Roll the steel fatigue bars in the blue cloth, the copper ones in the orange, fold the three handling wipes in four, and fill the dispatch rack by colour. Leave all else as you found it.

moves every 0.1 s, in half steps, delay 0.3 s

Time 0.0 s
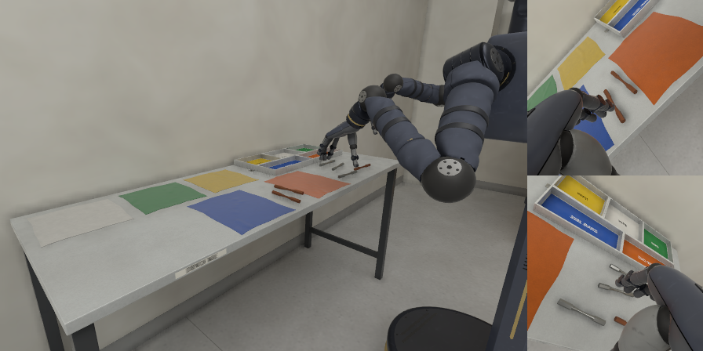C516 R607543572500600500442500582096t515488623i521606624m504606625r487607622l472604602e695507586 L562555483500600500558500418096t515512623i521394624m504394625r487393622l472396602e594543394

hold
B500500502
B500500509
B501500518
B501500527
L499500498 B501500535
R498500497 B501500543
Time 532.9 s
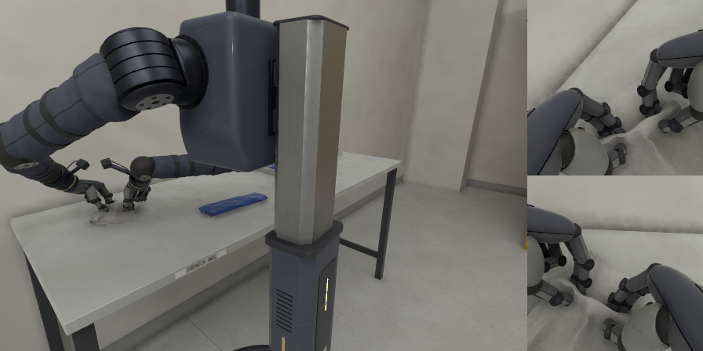C516 R381597483460592497476493597003t517541621i523558624m506559623r490541560l478541555e478557497 L365597482539592506496508400001t516459621i523442623m506443622r490459559l479460554e379526393

R503506500503500500500t500508497i499494498m500495498r500501498l500500498 L498504497503500500500t500492498i499505499r500499499
Rt500509497 Lm500505499
Ri499494498m500494498 Lt501491497i499506498
Lt501490497i499507498m499506498
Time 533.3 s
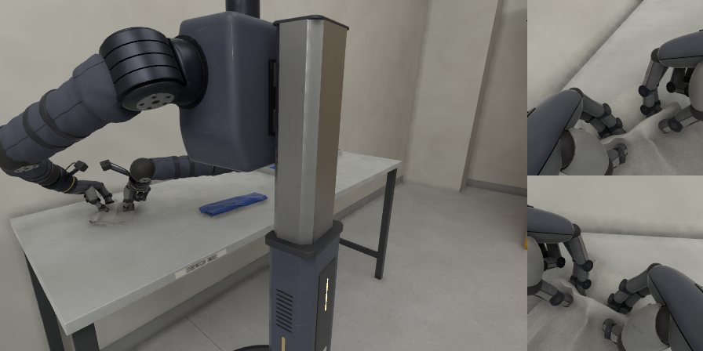C516 R381597483459591501476489596002t516540622i523557624m506557624r490542557l478542552e478557497 L365597482540591509496511401001t516459621i523443624m506444623r490458557l478459552e379527392

hold
L499504498
R502500499 L499498498t501489496m500507498
R502492499t500510497 L499492498
R500484500i499494498 L499484498i499508497
R501478502 L500478500
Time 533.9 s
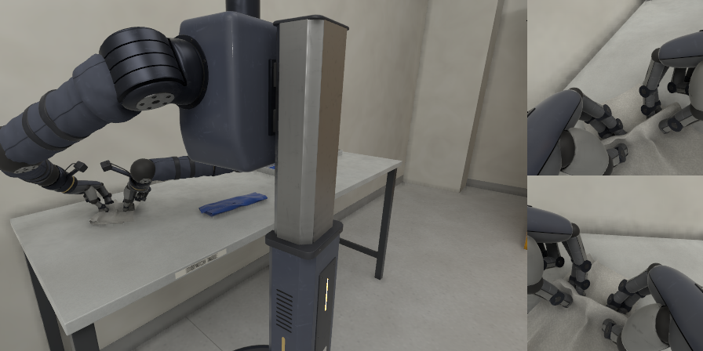C516 R381597483459591501476488596002t517540622i523556624m506557624r490543556l478542551e478557497 L365597482539591510496513401000t516459623i523443625m506445624r490457556l478458551e379527391

R501476502t500510496i499493498m500494498 L500474500t500488496m499507497
R501474502 L499474498e490480490
R500476500t500511496i499492498 L499474498e491480492
R500478500m499494497 L500476500e492484493
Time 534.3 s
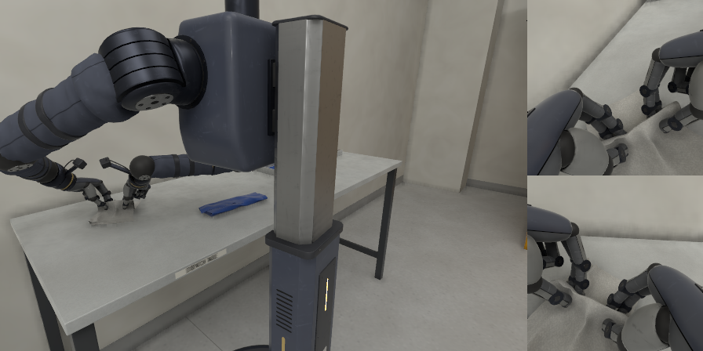C516 R381594483459591501476488596001t517541622i523557625m506557624r490543556l478542551e478557497 L365594482539591510496512401000t516460623i523444625m506445625r490457556l478458551e378525389

R500480500 L500480500i499508497
R500484500t500512496i498492497m499493497 L500484500
R500490500 L500490500
hold
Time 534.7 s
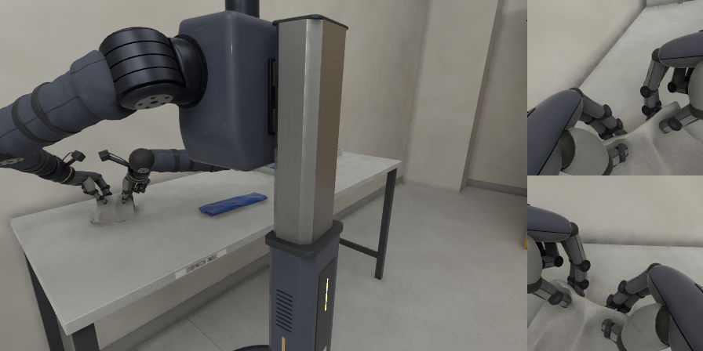C516 R381589483459591501476488596001t517540623i524556625m507556624r490543556l478542551e477556498 L365589482539591510496512401000t516460623i523444625m506445625r490457556l478458551e376521387

hold
Rt500513495
R501498502 L500498500
R503486500e497492510 L503486500500498500500
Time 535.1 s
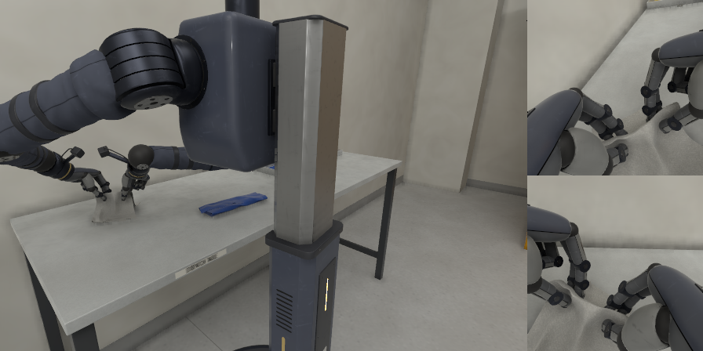C516 R381587483459591501476488596001t517540623i523556625m506556625r490543556l478542551e477555498 L365586482539591510496512401000t516460623i524444625m506445625r490457556l478458551e375520387

R503472500503498500500 L504472502
R506462501 L506462501502498499500
R507458502500496500500 L507458500502496499500
R507456502500496500500 L506454501
R505454504502496499500 L504454499500496500500
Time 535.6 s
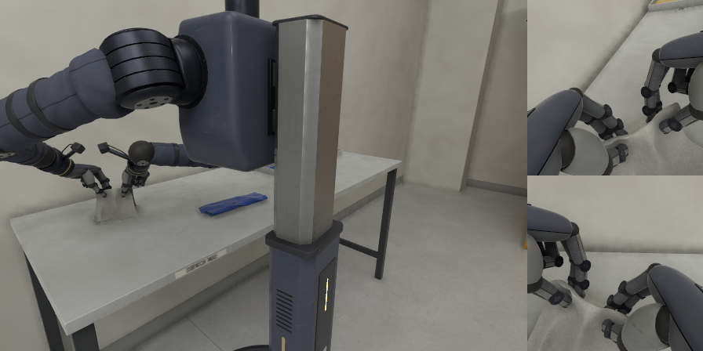C516 R381583483459591502475487596001t516540623i523556625m506556625r490543556l478542551e476554500 L365582482539591510497512401000t516460623i524444625m506445625r490457556l478458551e374518386

R506458505503496500500 L507458500502496499500e491472484
R508464504501496502500 L508464501503496500500
R510468507500494500500 L511468504503494500500
R511470512500492500500e507488527 L512472503500492500500
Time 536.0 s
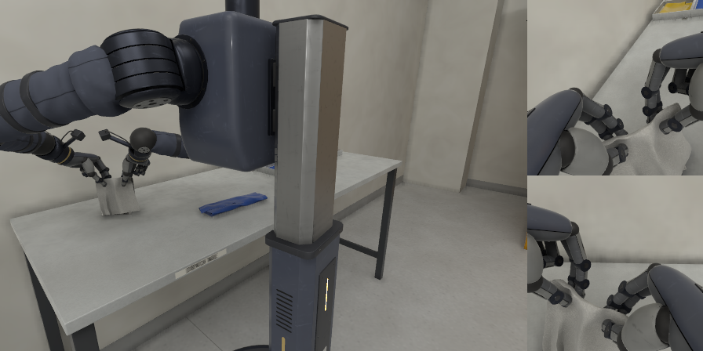C516 R383573484459591501473487595001t516540623i523556625m506556625r490543556l478542551e475552502 L366573482539591512500513401000t516460623i524444625m506445625r490457556l478458551e372514382

R513472515503488500500 L516472505502488499500
R517474517503486500500 L522474509502486499500
R523474521501484502500 L524474509501484502500
R524474522501482502500 L527476510501482502500
